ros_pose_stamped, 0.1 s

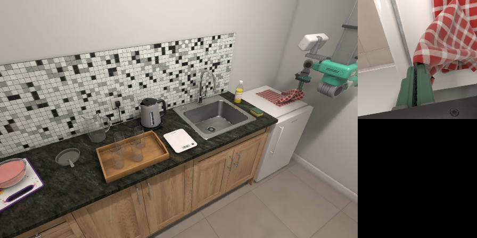R 304 -210 1051, -3 3 -100, 100 0 -3, 3. Base. Camera -566 1566 1837, 72 -41 -57, -50 -87 -1
pose: {position: {x: 0.3038, y: -0.2104, z: 1.0507}, orientation: {x: -0.707, y: -0.707, z: -0.002, w: 0.023}}
gripper: {position: 0.0027}
base: {forward: 0.0000, left: 0.0000, turn_left: 0.000}

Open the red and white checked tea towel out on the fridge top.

pose: {position: {x: 0.2559, y: -0.2107, z: 1.0217}, orientation: {x: -0.706, y: -0.706, z: 0.000, w: 0.045}}
gripper: {position: 0.0056}
